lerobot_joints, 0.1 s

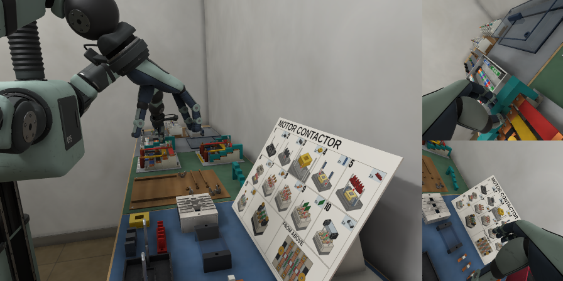R joints 170 74 59 130 84 -23 -49, 369 -294 304, -1 0 -100, 95 30 -1, 81, tips 13 -10 103, 18 89 104, 3 90 105, -11 90 102. L joints 135 23 -39 105 16 -1 46, 347 609 80, -1 2 -100, 1 -100 -2, 13, tips 12 -26 104, 19 -52 105, 5 -52 105, -8 -36 47. Torso joints 743. Base. Camera 367 -780 394, 16 96 -23, 98 -17 -4
{"right_j1.pos": 169.8, "right_j2.pos": 74.4, "right_j3.pos": 59.3, "right_j4.pos": 129.6, "right_j5.pos": 83.8, "right_j6.pos": -22.6, "right_j7.pos": -49.3, "right_grip.pos": 100, "right_thumb_x.pos": 12.5, "right_thumb_y.pos": -10.4, "right_thumb_z.pos": 103.3, "right_index_x.pos": 17.8, "right_index_y.pos": 89.0, "right_index_z.pos": 104.3, "right_middle_x.pos": 3.3, "right_middle_y.pos": 89.6, "right_middle_z.pos": 105.3, "right_ring_x.pos": -10.6, "right_ring_y.pos": 89.9, "right_ring_z.pos": 102.2, "left_j1.pos": 135.4, "left_j2.pos": 23.3, "left_j3.pos": -39.2, "left_j4.pos": 105.4, "left_j5.pos": 15.8, "left_j6.pos": -1.4, "left_j7.pos": 46.2, "left_grip.pos": 16, "left_thumb_x.pos": 12.2, "left_thumb_y.pos": -26.3, "left_thumb_z.pos": 104.3, "left_index_x.pos": 19.5, "left_index_y.pos": -51.9, "left_index_z.pos": 105.0, "left_middle_x.pos": 4.8, "left_middle_y.pos": -51.7, "left_middle_z.pos": 105.3, "left_ring_x.pos": -8.4, "left_ring_y.pos": -35.9, "left_ring_z.pos": 46.7, "t1.pos": 742.8, "forward.pos": 0.0, "left.pos": 0.0, "turn_left.pos": 0.0}

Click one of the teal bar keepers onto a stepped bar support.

{"right_j1.pos": 169.9, "right_j2.pos": 74.4, "right_j3.pos": 59.3, "right_j4.pos": 129.7, "right_j5.pos": 83.8, "right_j6.pos": -22.6, "right_j7.pos": -49.3, "right_grip.pos": 100, "right_thumb_x.pos": 12.5, "right_thumb_y.pos": -10.3, "right_thumb_z.pos": 103.3, "right_index_x.pos": 17.8, "right_index_y.pos": 89.0, "right_index_z.pos": 104.3, "right_middle_x.pos": 3.3, "right_middle_y.pos": 89.6, "right_middle_z.pos": 105.3, "right_ring_x.pos": -10.6, "right_ring_y.pos": 89.9, "right_ring_z.pos": 102.2, "left_j1.pos": 135.6, "left_j2.pos": 23.1, "left_j3.pos": -39.2, "left_j4.pos": 105.8, "left_j5.pos": 15.9, "left_j6.pos": -1.2, "left_j7.pos": 46.3, "left_grip.pos": 1, "left_thumb_x.pos": 13.0, "left_thumb_y.pos": -44.4, "left_thumb_z.pos": 98.2, "left_index_x.pos": 18.0, "left_index_y.pos": -42.9, "left_index_z.pos": 102.0, "left_middle_x.pos": 4.5, "left_middle_y.pos": -42.1, "left_middle_z.pos": 101.2, "left_ring_x.pos": -8.4, "left_ring_y.pos": -36.0, "left_ring_z.pos": 46.6, "t1.pos": 742.8, "forward.pos": 0.0, "left.pos": 0.0, "turn_left.pos": 0.0}
